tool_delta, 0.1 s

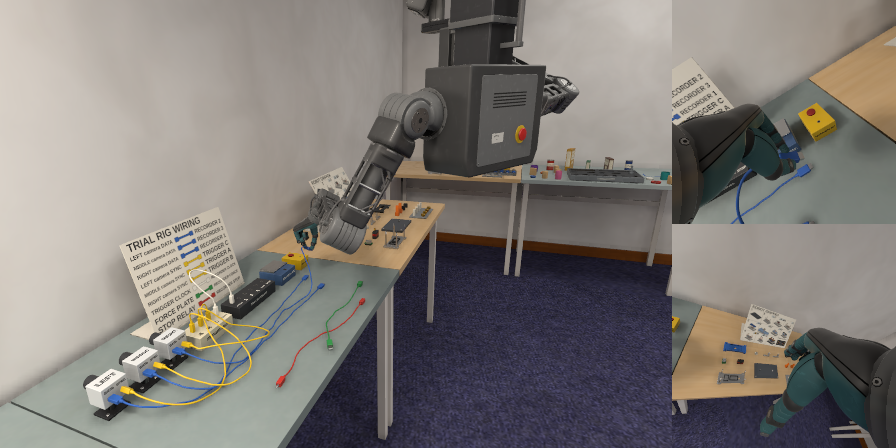R 431 59 1688, 0 100 0, -60 0 80, 96, tips 15 -12 123, 21 106 124, 4 106 125, -13 107 122. L -125 544 1440, 4 99 11, 90 1 -43, 4, tips 18 -33 124, 16 -59 125, 7 -45 62, -10 -43 56. Base. Camera 681, -1 30 95, 100 4 0

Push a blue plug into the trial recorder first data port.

R500500500 L449479493500480499496t500491498i501509497m500500500r500500500 B500500500
